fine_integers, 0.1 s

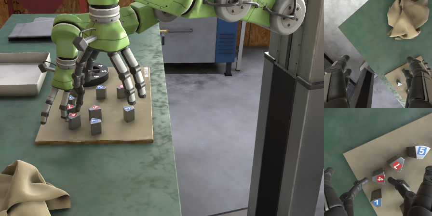R 624 -62 65, 8 -6 -99, -60 -80 0, 126, tips 18 -98 131, 18 104 128, -18 31 147, -18 -32 147. L 565 301 301, 0 0 -100, 64 -77 0, 126, tips 18 74 147, 18 -74 147, -18 -74 147, -18 74 147. Base. Camera 737 1212 739, -27 -84 -47, -95 30 1
62357,-6239,6542,29450,-9807,1529,12610,1844,-9814,13067,1842,10364,12803,-1842,3144,14688,-1842,-3155,14685,56452,30105,30081,29570,10598,-18,12610,1842,7400,14657,1842,-7406,14654,-1842,-7406,14654,-1842,7408,14654,0,0,0

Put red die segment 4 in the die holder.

62335,-6300,5398,29462,-9814,1564,12610,1844,-9822,13060,1842,10403,12852,-1842,3162,14685,-1842,-3211,14679,56450,30105,30082,29566,10597,-25,12610,1842,7402,14657,1842,-7410,14652,-1842,-7410,14652,-1842,7410,14653,-3,2,0
